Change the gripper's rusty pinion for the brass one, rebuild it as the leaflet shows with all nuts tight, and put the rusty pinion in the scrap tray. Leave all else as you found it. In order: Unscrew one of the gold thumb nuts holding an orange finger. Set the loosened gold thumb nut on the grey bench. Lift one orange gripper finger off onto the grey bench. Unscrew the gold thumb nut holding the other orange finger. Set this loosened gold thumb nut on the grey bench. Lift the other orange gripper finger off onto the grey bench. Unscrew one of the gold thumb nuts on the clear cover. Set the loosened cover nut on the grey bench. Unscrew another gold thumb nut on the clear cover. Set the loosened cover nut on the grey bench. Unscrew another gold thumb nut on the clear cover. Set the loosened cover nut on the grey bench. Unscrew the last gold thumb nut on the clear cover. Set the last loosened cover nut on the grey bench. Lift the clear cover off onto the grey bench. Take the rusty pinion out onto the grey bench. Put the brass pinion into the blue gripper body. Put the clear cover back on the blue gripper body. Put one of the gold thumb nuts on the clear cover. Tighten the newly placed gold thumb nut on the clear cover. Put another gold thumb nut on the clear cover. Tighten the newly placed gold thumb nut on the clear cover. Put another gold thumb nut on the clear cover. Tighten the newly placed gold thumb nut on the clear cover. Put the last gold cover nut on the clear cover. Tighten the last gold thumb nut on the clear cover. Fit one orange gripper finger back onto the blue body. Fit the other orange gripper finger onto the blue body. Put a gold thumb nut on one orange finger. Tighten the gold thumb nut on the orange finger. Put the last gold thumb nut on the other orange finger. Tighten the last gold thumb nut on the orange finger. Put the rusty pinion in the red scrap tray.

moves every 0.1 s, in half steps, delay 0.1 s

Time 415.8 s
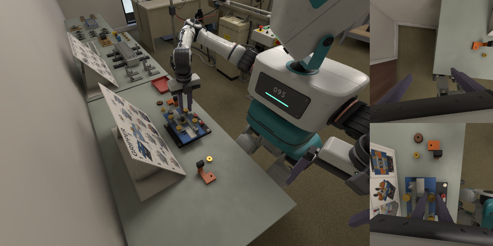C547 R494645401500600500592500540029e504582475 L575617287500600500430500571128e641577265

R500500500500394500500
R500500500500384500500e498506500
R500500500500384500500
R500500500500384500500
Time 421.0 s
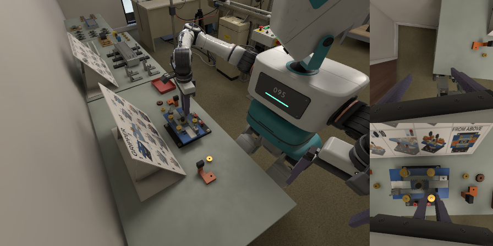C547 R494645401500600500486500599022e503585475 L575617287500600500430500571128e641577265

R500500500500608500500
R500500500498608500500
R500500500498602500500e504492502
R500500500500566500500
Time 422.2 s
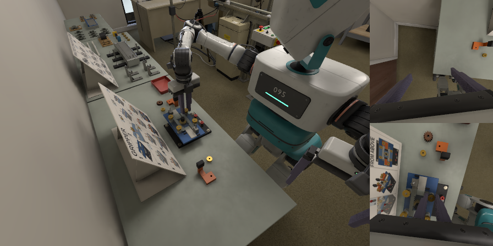C547 R494645401500600500585500553022e504583475 L575617287500600500430500571128e641577265

R500500500500504500510
R500500500500504500506
hold
hold
R500496500
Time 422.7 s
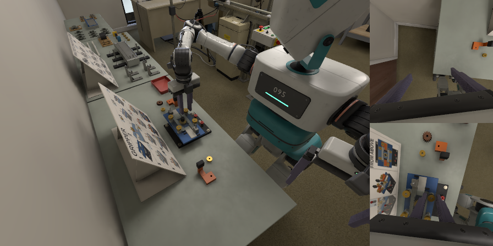C547 R494645401500600500586500552028e504583475 L575617287500600500430500571128e641577265

R500480500
R500466500
R500470500
R502480494500492500532e504482494
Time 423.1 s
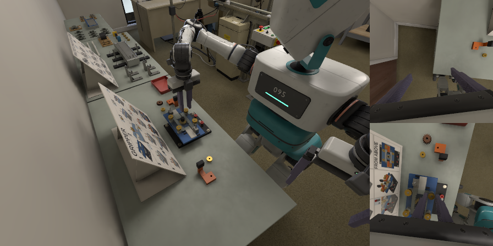C547 R494640401500600500586500551028e504581475 L575617287500600500430500571128e641577265

R509482468500462500500e495478472
R515480440500430500500e483478446
R522484422502410500500
R524488417500400500500
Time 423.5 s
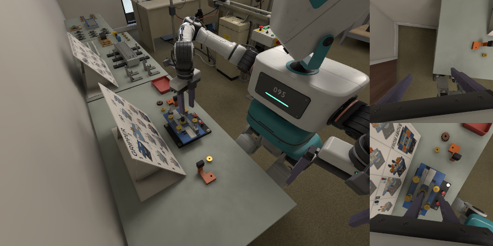C547 R497636390500600501554500584060e501576464 L575617287500600500430500571128e641577265

R524494413500398498500
R524498413500398500500e484494414
R524500411498398500500e490496416
R524500413498398500500e494502414
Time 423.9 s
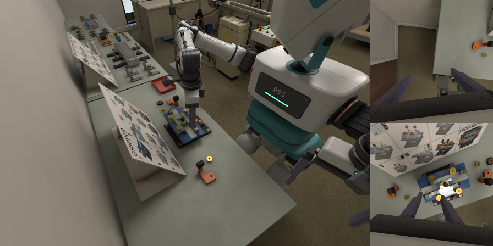C547 R502635370500600501479499598060e498575445 L575617287500600500430500571128e641577265

R524506413498398500500e496510414
R524512413498398500500e500514414
R524518415498398500500e506516412
R524522415498398500500
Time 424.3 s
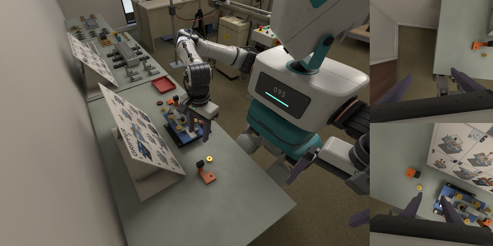C547 R507637351500600501416500555060e498578425 L575617287500600500430500571128e641577265

R524524417498398500500
R522524416498398502500
R522524420498404502500e526518423
R520524428498414500500
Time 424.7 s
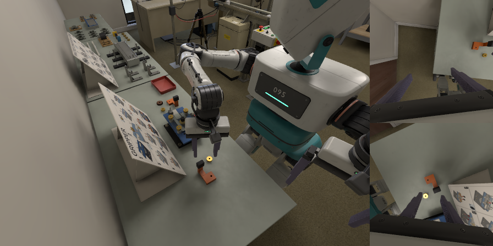C547 R513643333500600501402501482060e502584407 L575617287500600500430500571128e641577265

R513518448498436500500
R507512468498460502500
R502506484498480502500
hold
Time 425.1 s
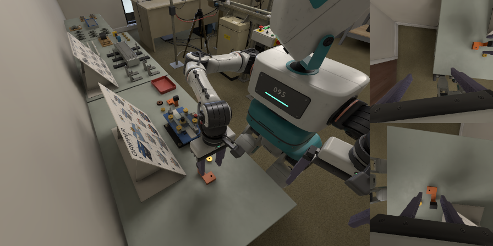C547 R515646325500600501414500450060e506586399 L575617287500600500430500571128e641577265

R498500500
hold
R498502500
R498520500
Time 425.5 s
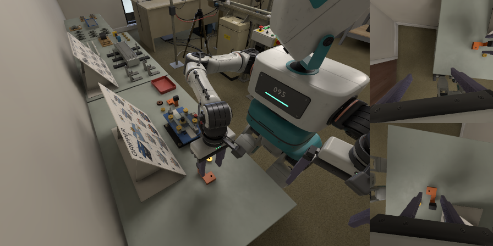C547 R515646325500600500414500450060e506586399 L575617287500600500430500571128e641577265

R498542500500502500500
R500562500
R500570500e492530504
R500554502e494520504
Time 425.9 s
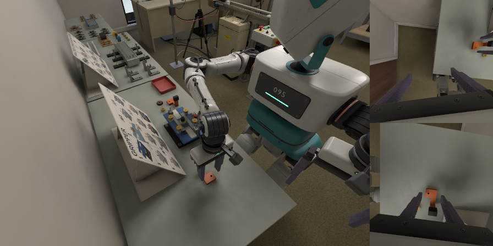C547 R515658325500600500413500450060e504592399 L575617287500600500430500571128e641577265

R500534502
R500524500
R500522500
hold
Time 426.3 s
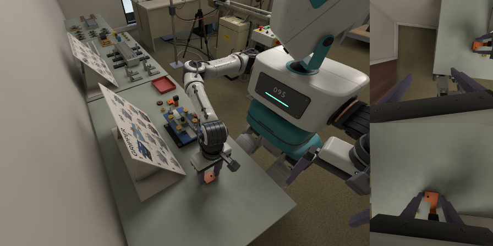C547 R515665325500600500413500450060e503595399 L575617287500600500430500571128e641577265

hold
R500500498500500500460
R500500500500500500460
R500500500500500500460
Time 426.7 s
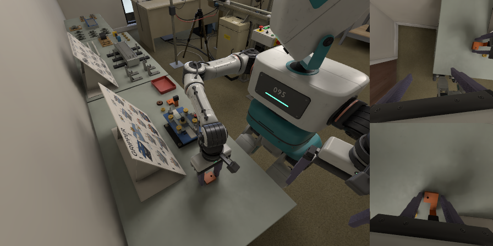C547 R515665325500600500413500450060e503596399 L575617287500600500430500571128e641577265

R500500500
R500500500500500500460
R500500500500500500490
R500500500500500500490
R500500500500500500490
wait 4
R500480500
R500460504
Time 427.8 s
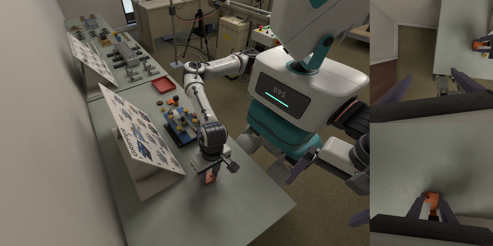C547 R515665325500600500413500450044e503595399 L575617287500600500430500571128e641577265

R493448526
R487446550
R483440566e477466563
R482438572e478466570
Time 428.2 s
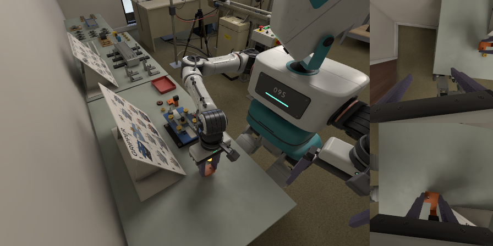C547 R513653332500600500413499450044e500589409 L575617287500600500430500571128e641577265

R482438572e483470568
R480440574e486472568
R480444578
R480450580
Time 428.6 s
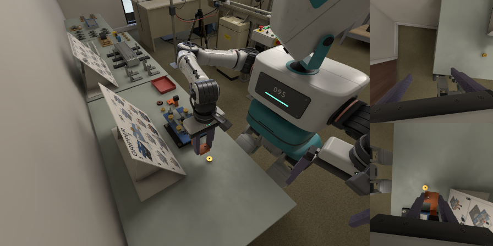C547 R508640348500600499413499450044e496583424 L575617287500600500430500571128e641577265

R480464580
R480478574
R487494554
R491504532
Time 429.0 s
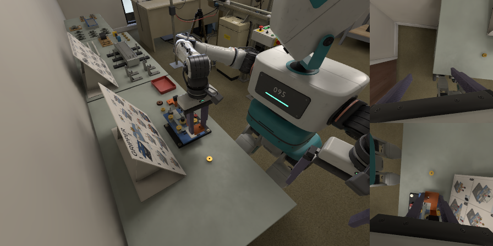C547 R504633365500600499413499450044e495583439 L575617287500600500430500571128e641577265

R496506516
hold
hold
hold
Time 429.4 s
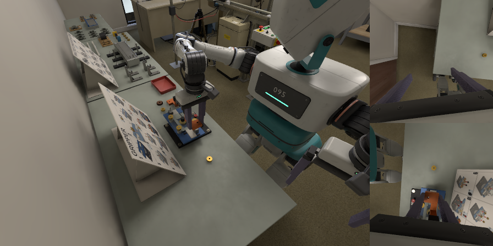C547 R504634368500600500413500450044e495583440 L575617287500600500430500571128e641577265

R496512514e500502518
R491522526e499508532
R492522522
R496518510
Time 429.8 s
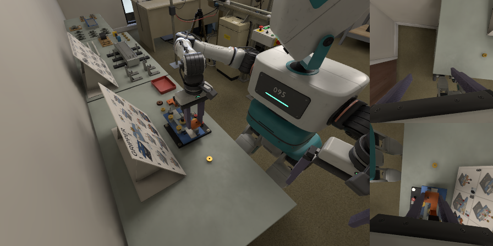C547 R502638372500600500413500450044e494585445 L575617287500600500430500571128e641578265

R498516504
R500514502
R500508500
hold
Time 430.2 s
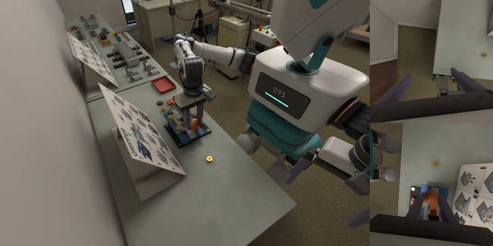C547 R502640372500600500413500450044e494586445 L575617287500600500430500571128e641577265

hold
R500510500
R500520500
R500522500
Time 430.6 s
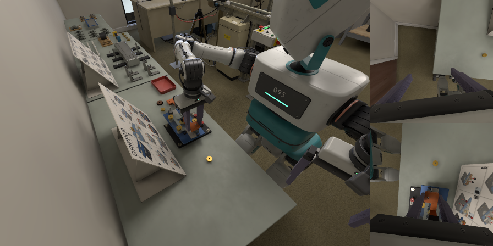C547 R502643372500600500413500450044e494587446 L575617287500600500430500571128e641577265

R502520500
hold
R500504500
hold
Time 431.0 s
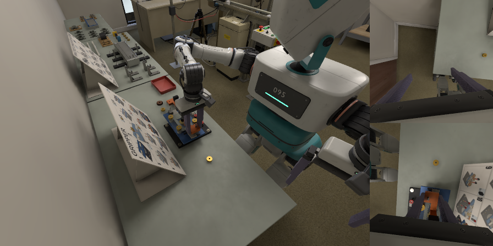C547 R502645372500600500413500450044e494589446 L575617287500600500430500571128e641577265

hold
R500502500500498500513
hold
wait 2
R500484500
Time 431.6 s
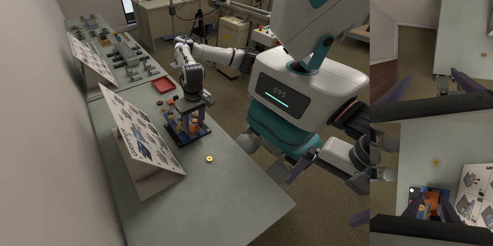C547 R502646372500600500414500450057e493589446 L575617287500600500430500571128e641578265

R500456500
R500446500
R500458500
R498458504500500500503e506476500
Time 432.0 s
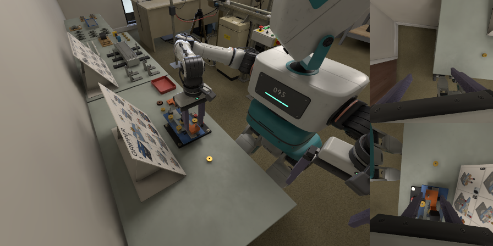C547 R502637372500600500414500450057e494585445 L575617287500600500430500571128e641577265

R496436508e512462504
R489432528e517456524
R477452553e517474550
R466484575e510502570
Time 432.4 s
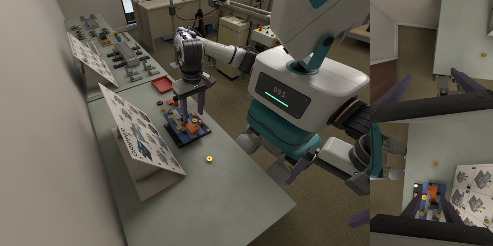C547 R499624378500600500414500450060e497578451 L575617287500600500430500571128e641577265

R464512585e508524578
R462528587e512532582
R462534589
R462534589
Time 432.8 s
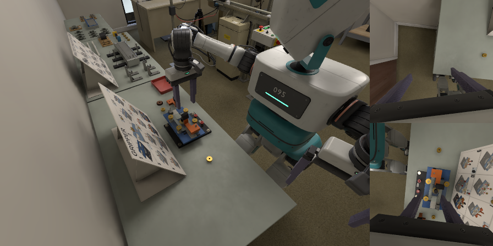C547 R492627395500600499414500450060e500584469 L575617287500600500430500571128e641577265

R464534587
R462534587
R462534589
R462532589
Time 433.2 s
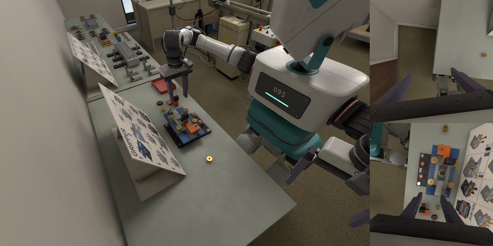C547 R484635414500600499414500449060e507593484 L575617287500600500430500571128e641577265

R462532587
R464532585
R466532579
R473526565
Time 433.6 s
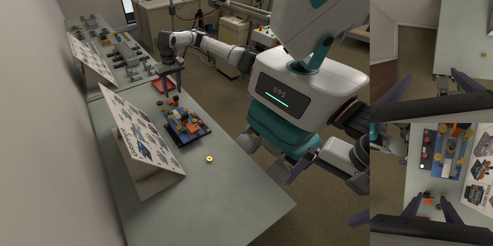C547 R476642434500600500414500450060e515600495 L575617287500600500430500571128e641577265

R481518544
R489510524
hold
hold
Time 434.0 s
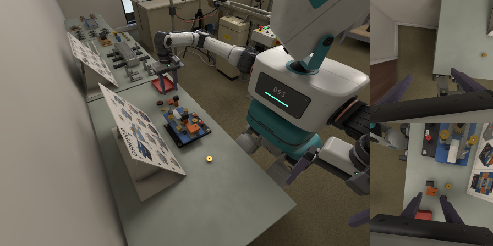C547 R472646442500600500414500450060e518601498 L575617287500600500430500571128e641577265

hold
hold
R500520500
R500544500
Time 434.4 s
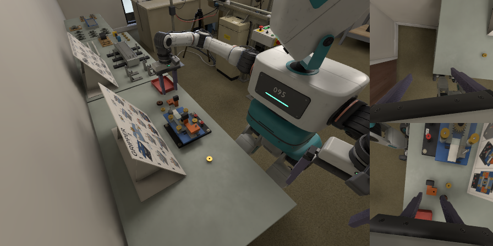C547 R472646442500600500414500450060e518602498 L575617287500600500430500571128e641577265

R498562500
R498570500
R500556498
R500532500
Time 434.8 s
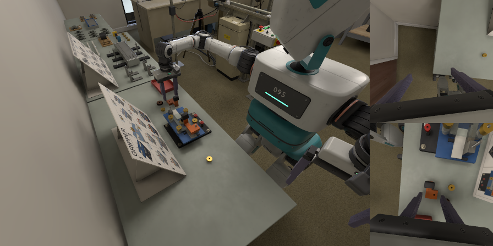C547 R472660442500600500414500450060e519604499 L575617287500600500430500571128e641577265

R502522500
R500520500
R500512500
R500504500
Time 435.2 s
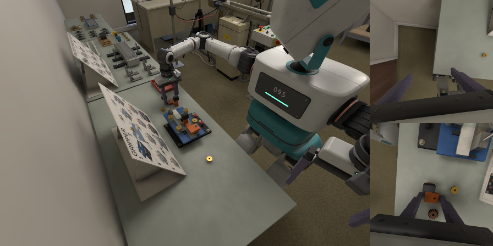C547 R472665442500600500414500450060e520605500 L575617287500600500430500571128e641577265

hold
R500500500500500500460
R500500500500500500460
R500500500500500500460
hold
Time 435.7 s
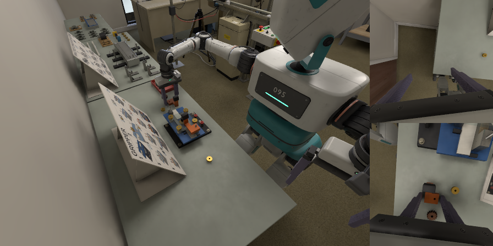C547 R472665442500600500414500450049e520605500 L575617287500600500430500571128e641577265

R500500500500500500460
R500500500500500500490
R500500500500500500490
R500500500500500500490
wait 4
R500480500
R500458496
